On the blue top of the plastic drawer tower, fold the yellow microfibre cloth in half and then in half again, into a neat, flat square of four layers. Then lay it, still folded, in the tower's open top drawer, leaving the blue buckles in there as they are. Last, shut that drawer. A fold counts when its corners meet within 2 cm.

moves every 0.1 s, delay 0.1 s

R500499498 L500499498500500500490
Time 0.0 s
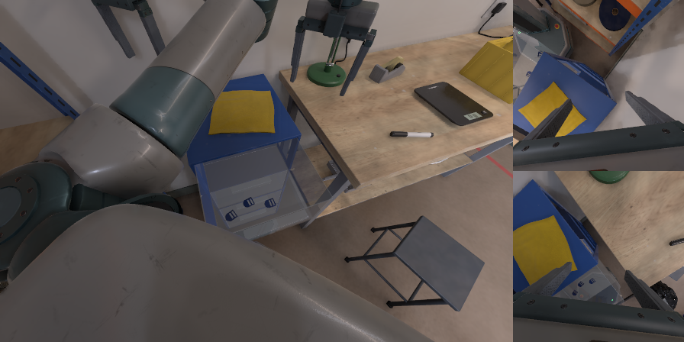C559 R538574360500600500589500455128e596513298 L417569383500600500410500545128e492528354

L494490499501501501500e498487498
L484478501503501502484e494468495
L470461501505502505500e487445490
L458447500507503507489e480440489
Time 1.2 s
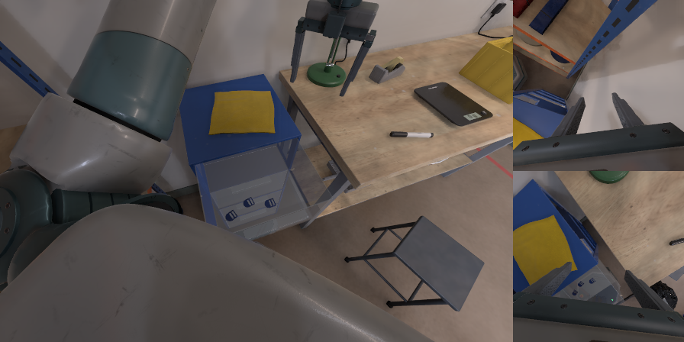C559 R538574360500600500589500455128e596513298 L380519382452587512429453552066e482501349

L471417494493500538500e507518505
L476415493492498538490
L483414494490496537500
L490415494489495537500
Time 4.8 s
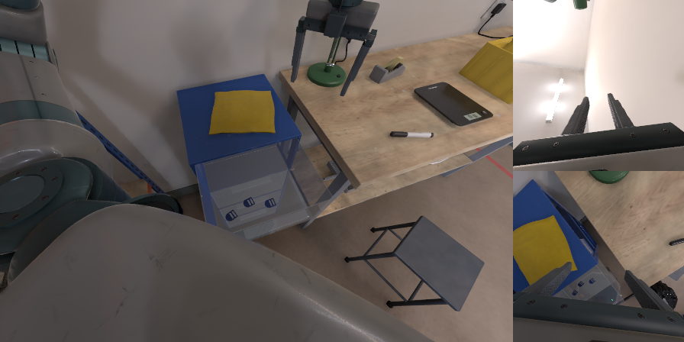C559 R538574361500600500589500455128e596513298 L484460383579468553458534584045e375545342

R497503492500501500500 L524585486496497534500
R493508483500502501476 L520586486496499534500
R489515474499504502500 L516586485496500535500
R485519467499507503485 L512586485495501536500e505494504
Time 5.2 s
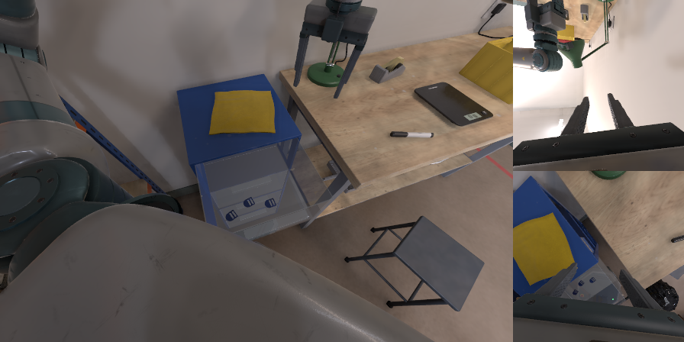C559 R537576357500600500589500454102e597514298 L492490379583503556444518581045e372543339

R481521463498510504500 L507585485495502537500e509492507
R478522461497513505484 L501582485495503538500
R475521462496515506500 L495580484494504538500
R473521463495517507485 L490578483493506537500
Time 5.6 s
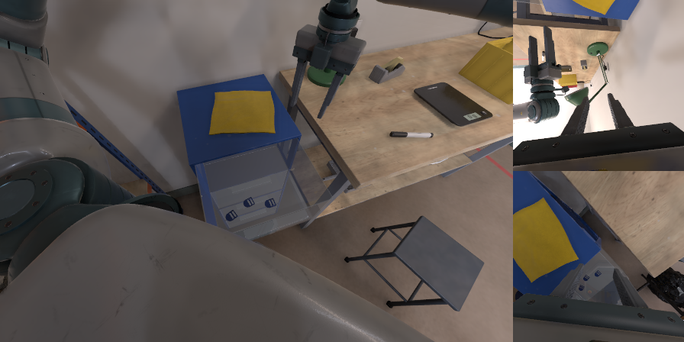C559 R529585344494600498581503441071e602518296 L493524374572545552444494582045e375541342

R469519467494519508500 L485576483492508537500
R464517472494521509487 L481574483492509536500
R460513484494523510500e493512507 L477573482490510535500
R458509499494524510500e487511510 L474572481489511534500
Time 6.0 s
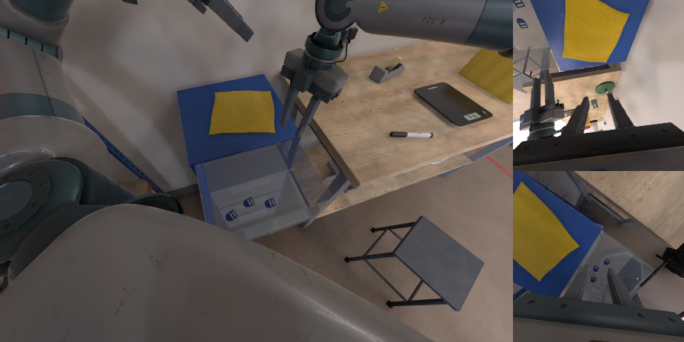C559 R516591334483598494563506423044e602522298 L487551368550576540458480589045e380541346

R461505515494526511500 L471572480487513533500
R467503529493527511500 L467573479486514532500
R475505537493529512500 L465574478485515530500e507516505
R482509542493530513500 L464573477484515527500e503518502
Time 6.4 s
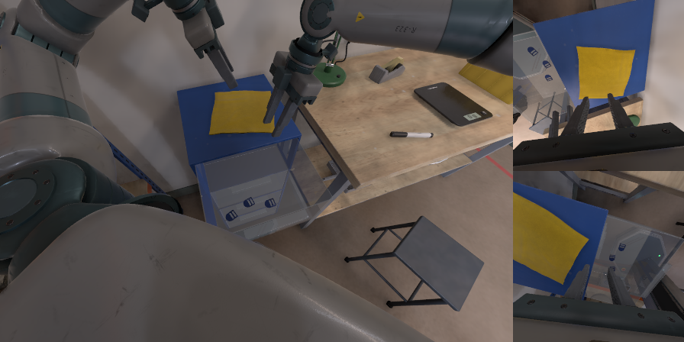C559 R505593341471595493538505408044e598525301 L478574363525594523478482596045e383544348

R489513539494529512500 L466566478484514522500
R495516532495525510500 L470555480486511516500
R499513521497518507500 L479537484490508510500
R501507510 L488519490495504506500
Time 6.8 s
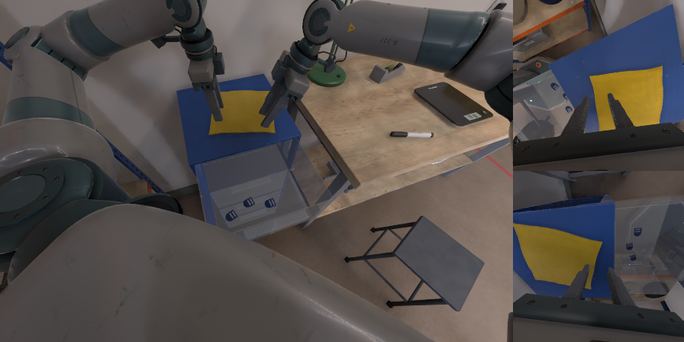C559 R501598354457590498506500400044e597533303 L466596356503600503497497600045e383550348

hold
hold
hold
hold
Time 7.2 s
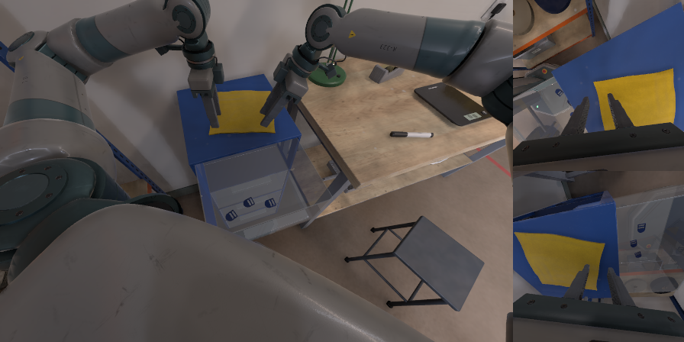C559 R501599356455589500500500400044e598535302 L464599354500600500499500600045e383552348

hold
L501498499
R501498498 L502497498
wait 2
R500499498
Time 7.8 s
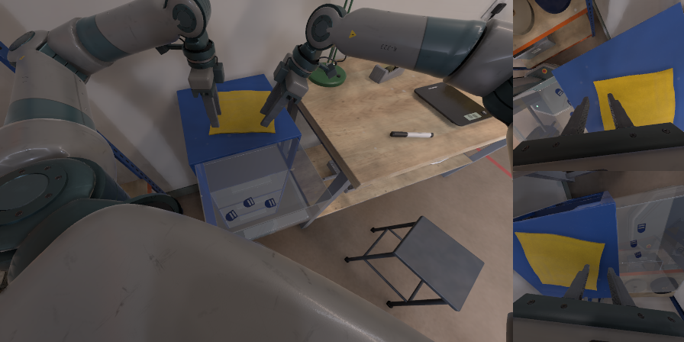C559 R502599356455589500501500400044e598535302 L464599354500600500499500600045e383552348

hold
R500499498
hold
R500503498 L500504499
R500511499 L499513499
R500518499 L499520499
R500521500500499500500 L499523500500499500500
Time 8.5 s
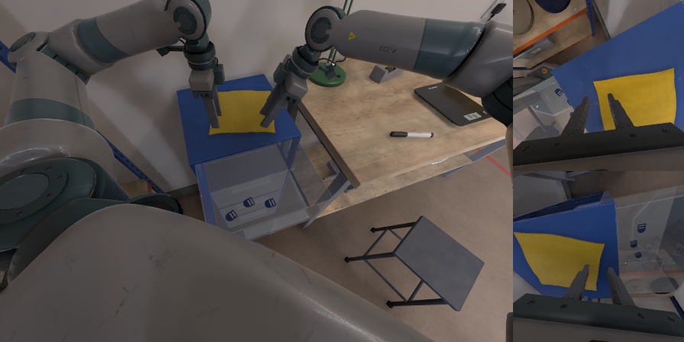C559 R501600356455589500501500400044e598536303 L464600354500600500499500600045e383553348

R500520499 L499523500
R500519499 L499521499
R500517499500499500500 L500519499
R500517499 L501517498
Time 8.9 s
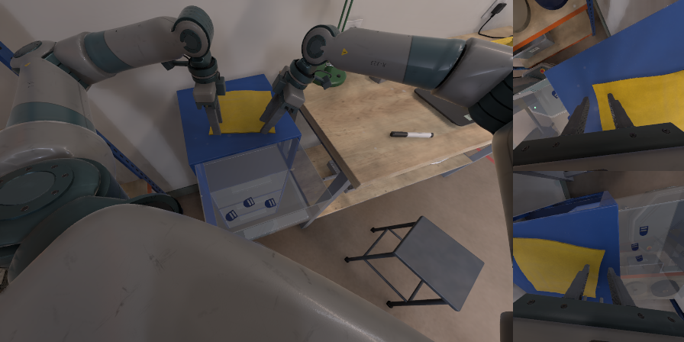C559 R501608356455589499501500400044e598540303 L464609355500600500499500600045e381556346

R500513500 L500513500
R501507502500500500489 L500507503500500500489
R501503504 L500503505
R501503506500500500489 L500503506500500500486
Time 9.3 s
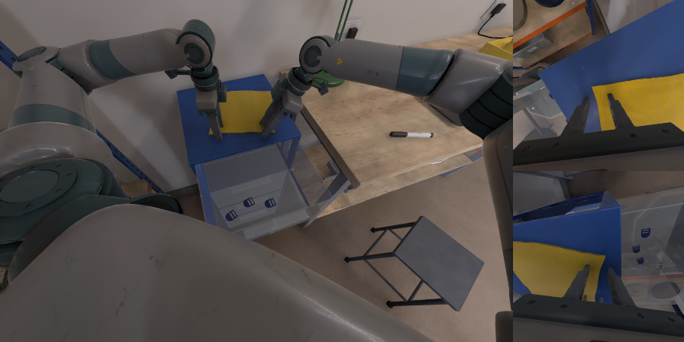C559 R501612357455589499502500400033e598544304 L464613355500600500498500600036e381558346

R501503507 L500503507
R501503507500500500489 L500503507500500500489
R500503507 L500503507
R500503506500500500489 L500503506499500500489
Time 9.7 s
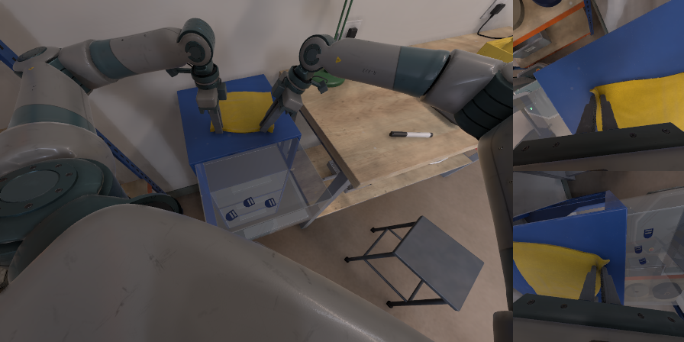C559 R501612359454589499502500400011e596544305 L464613358500600501499499600011e381558346

R500503505 L500503505
L500503503
R501503501
hold
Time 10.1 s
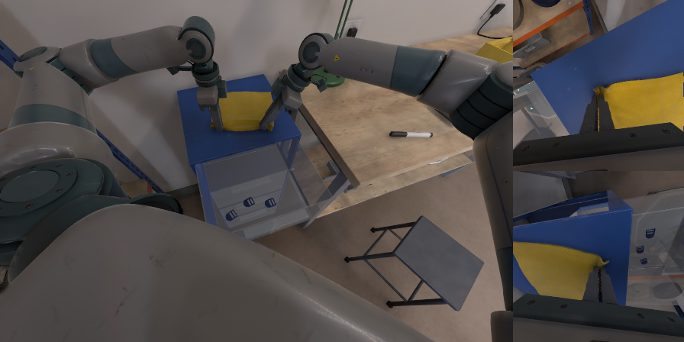C559 R501612361454589499502501400004e595545305 L464613360500600500499500600004e381558347

R501499500 L500499500
R501492501 L500492501
R501485502e497489501 L500485502
R500478503 L501478503
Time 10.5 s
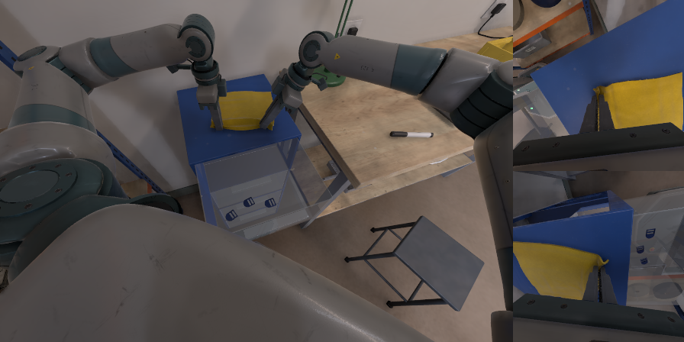C559 R501611361454589499502500400004e595544305 L464612360500600500498500600004e381558346

R500479502 L501479502
hold
hold
R501498500
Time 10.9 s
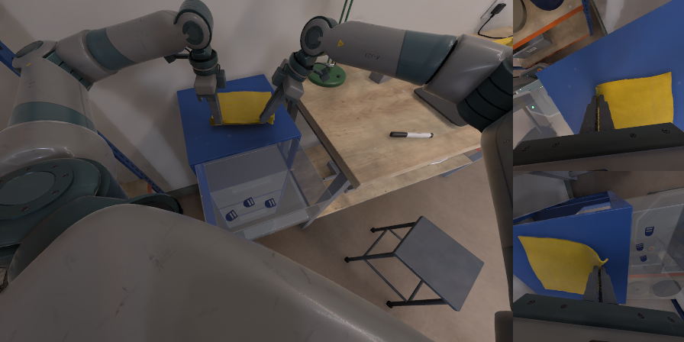C559 R501605362454589499502500400004e595540305 L464607361500600500498500600004e382556347

L500499499
hold
R500499498
hold
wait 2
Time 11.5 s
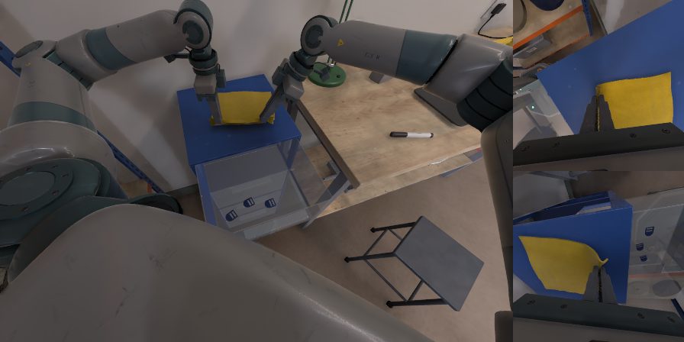C559 R501605362454589499502500400004e594540305 L464607361500600500498500600004e382556347

R500490507505500500500 L500488508
R500481518512500500500 L500477519
R500477531517500500500 L500473533
R500481539520500500500 L500478542
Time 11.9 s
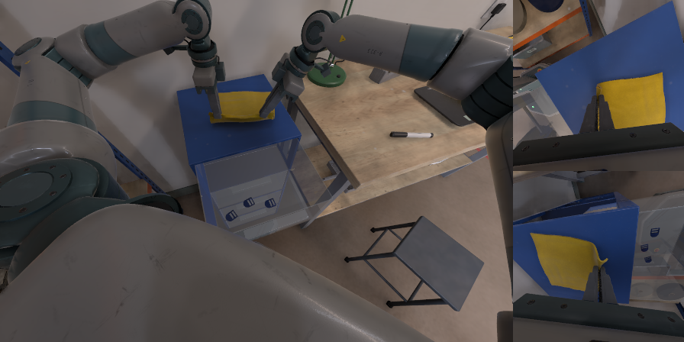C559 R501602366454589506502508400004e595538304 L464602365500600500498500600004e383555348

R499489545521501501500 L500487549
R499495548522501501500 L499495552e515496510
R500503548523501501500 L499504553e516500510
R500509546523500501500 L499511551
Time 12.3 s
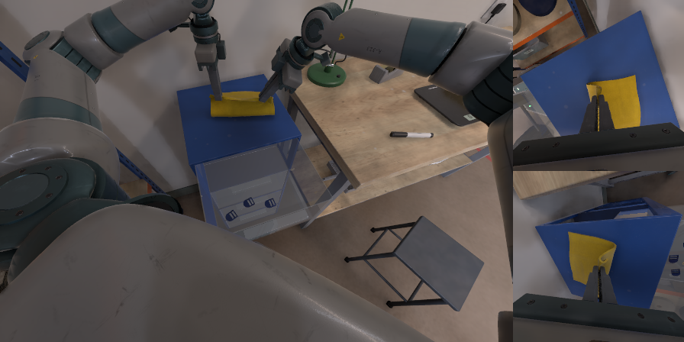C559 R500598382454584528502532405003e594537305 L464598382500600499499501600004e388553351

R500515541521500500500 L500518544
R500518534518500500500 L500522536
R500518524513501500500e496516502 L500523526
R500516516508501501500e494513503 L500520517
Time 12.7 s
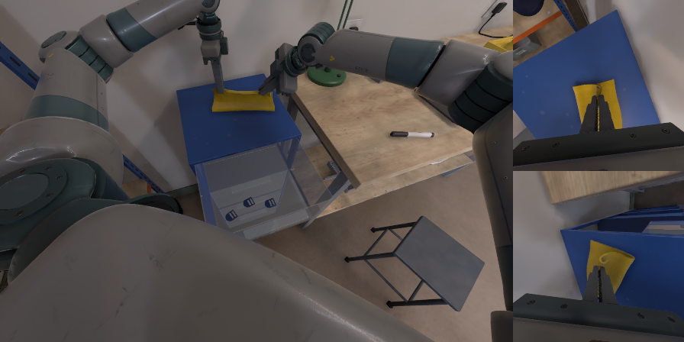C560 R500603396454576546502553415003e592542305 L463604398500600499498501600004e393554353

R500510508e494509503 L500512508
R500504503502500500515 L500506502501500500514
L500500500
hold
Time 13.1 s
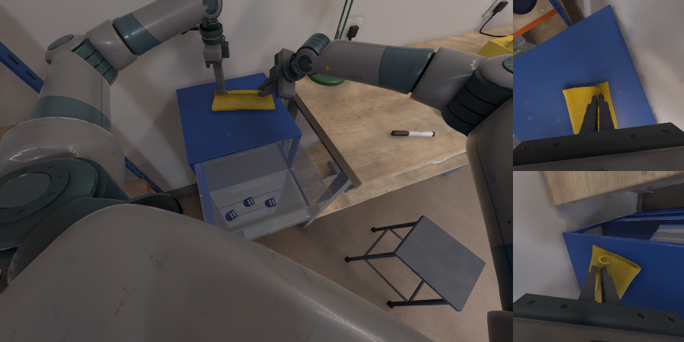C560 R500606400454573550501557418018e591543306 L463608401500600500498500600004e394556354

hold
hold
hold
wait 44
R501498499500500500511 L501498499500500500512
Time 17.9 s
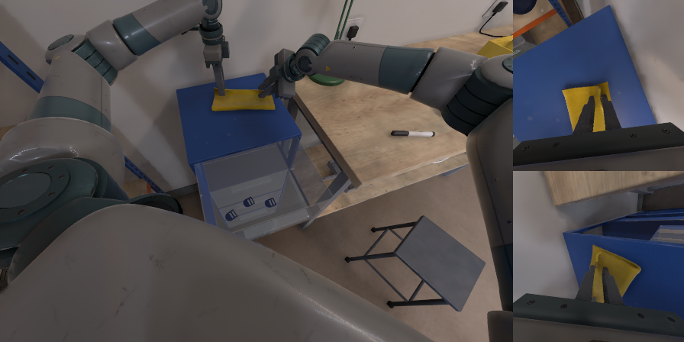C560 R500606400454573550502557418018e591543306 L463608401500600500498500600018e394556354

R501495500 L501495500
R500491502500500500503 L500491502500500500503
R500486503 L500486504
R501481501500500500504 L500482504501501500500e505491503
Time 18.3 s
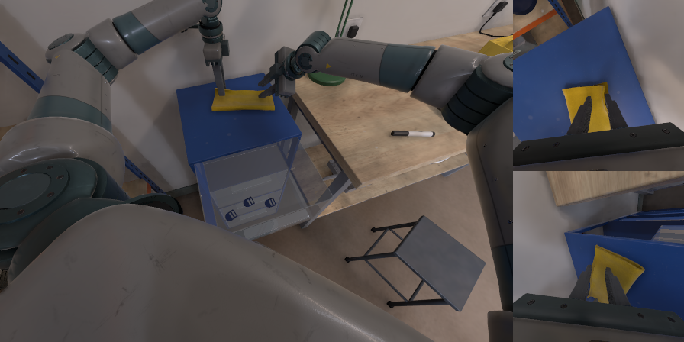C560 R500604400454573550502557418032e591543306 L463606402500600500498500600032e394556354

R505477488499501499500 L501481503501505500500
R511475472498501498505 L501482501501511500506
R522477455496502497500 L500482500501518500500
R532479445495502496505 L499480499501524499503
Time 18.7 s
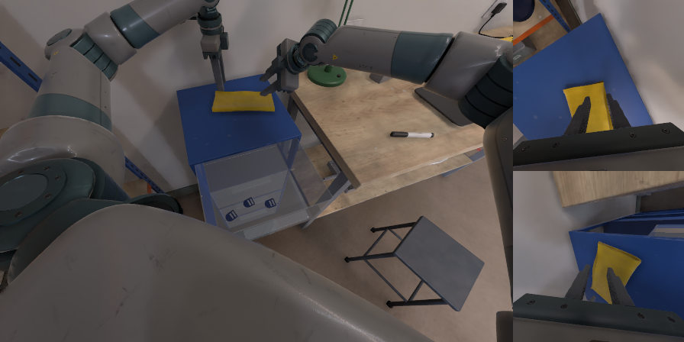C560 R502598396455575549502556417041e593538305 L463601403500600500507500600038e395554355

R539483440494503496500 L498479498501529499500
R543486439493503496505 L497480496501532499503
R545489439493503496500 L495481494502534499500
R547490440493502496505 L493482493502535498503
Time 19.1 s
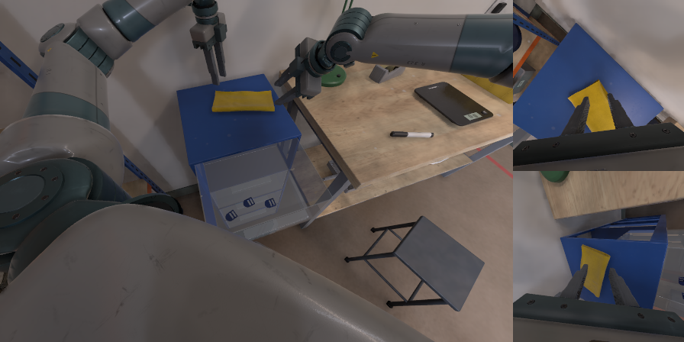C559 R517592373461580546501550413051e612526293 L462594403502600501545498589044e394551355

R548491440493502495500e541481462 L492484490502536498500
R549492440493502495504e539483460 L491487488502536498500
R549493441493503495500e537483458 L490493486502537499500
R550493442492503496500e536487456 L490498485502538499500
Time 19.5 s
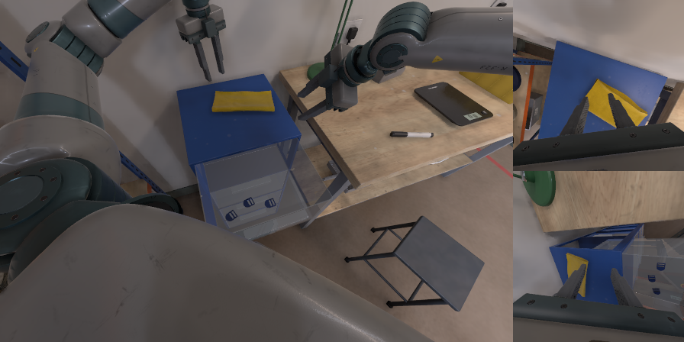C559 R534589353467585541500544410060e626519278 L459590399505600502579494561047e389550352

R551493443492503496500e535489453 L491505486501540499500
R552493444493502496500e534491450 L493511489501540498500
R554493446493502495500e532493448 L496513492501535498500
R554493449493502495500e530496448 L498512495501529499500
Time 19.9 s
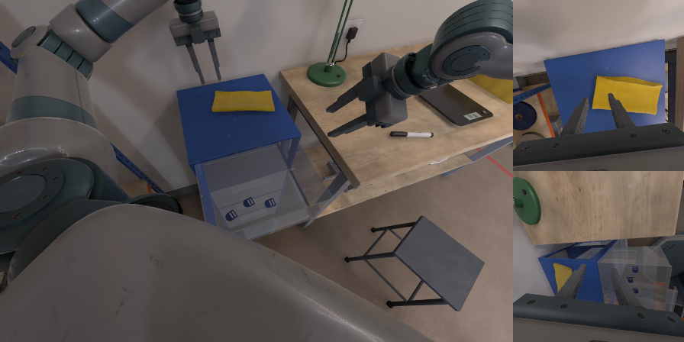C559 R550587337472589536499538407060e636516265 L456592396508600501597492523047e385551350

R550492461493502496500e524498455 L499507497501518499500
R543492474494502497500
R528494487
R514497494
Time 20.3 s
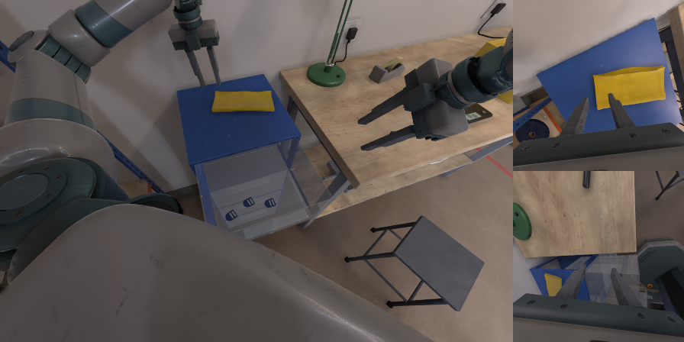C559 R566584325476592531498531405060e645515249 L455595396509600500600491503047e383552348

hold
hold
hold
L501509498
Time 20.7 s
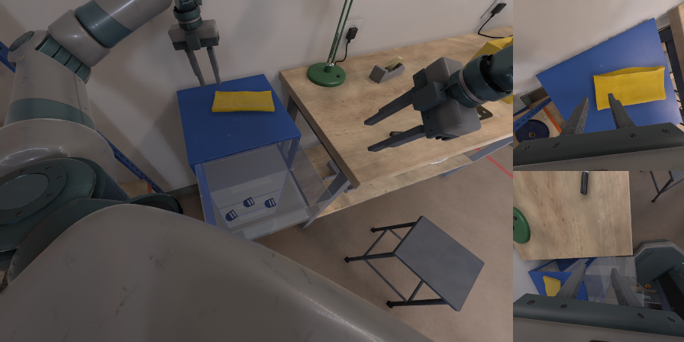C559 R568584324477593530498530405060e646515246 L456595396509600500600491503047e383552348

L501520498500501500500
L501529497
L500530498500501500500
L500528497500501500500
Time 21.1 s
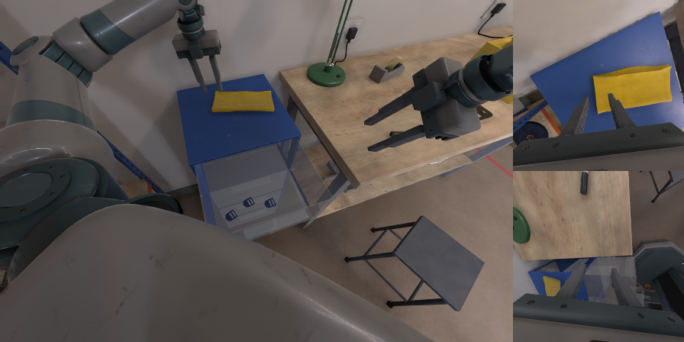C559 R568584324477593530498530405060e646515246 L456603395509600500600491502047e382554348

L500526498
L500522498501501500500e499504499
L501518498
L503510499
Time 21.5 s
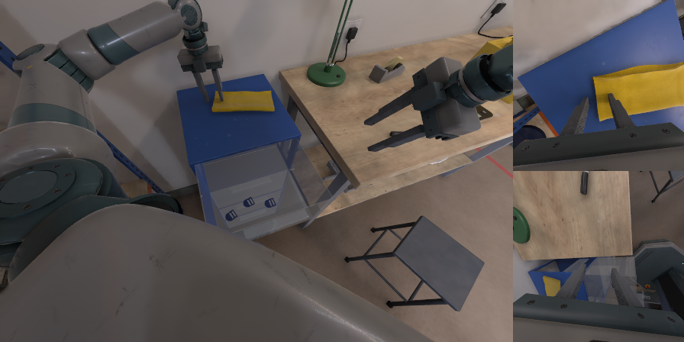C559 R568584324477593530498530405060e646515246 L456612395509600500600491501047e381557347

L505504499500500500489
L507502499
L508502499500500501488
L508502499
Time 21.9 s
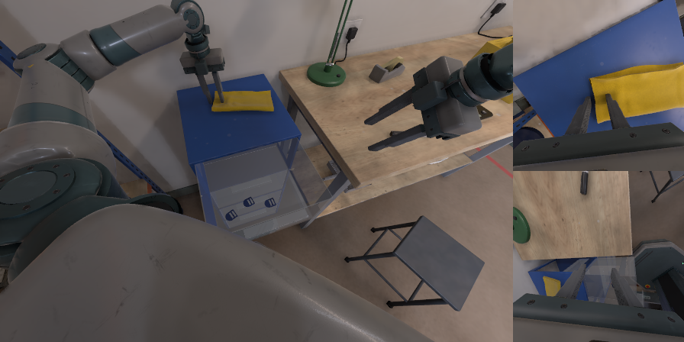C559 R568584324477593530498530405060e646515247 L458613395509600500600491501025e381557347

L507503499500500501490
L508503499500500500490
L507503499499500500493
L506503499499500500493
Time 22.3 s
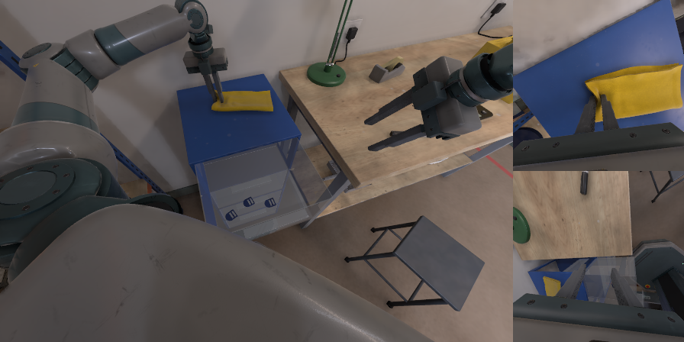C559 R568584324477593530498530405060e646515247 L460612395509600501600491501009e383557348

hold
hold
hold
hold
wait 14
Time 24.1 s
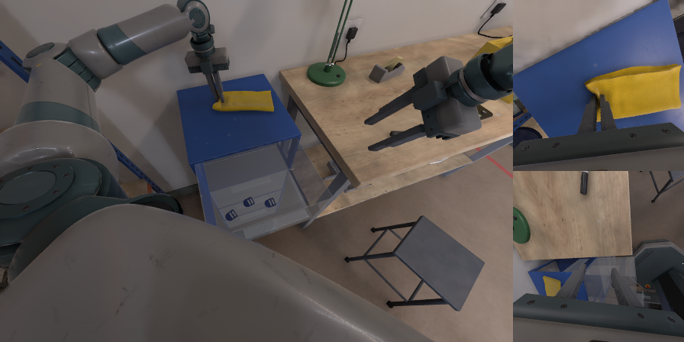C559 R568584324477593530498530405060e646515247 L461612396509600500600491501009e384557349

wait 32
L501502498
L501496498
L502490498
L504482498
L505478498
L504482499
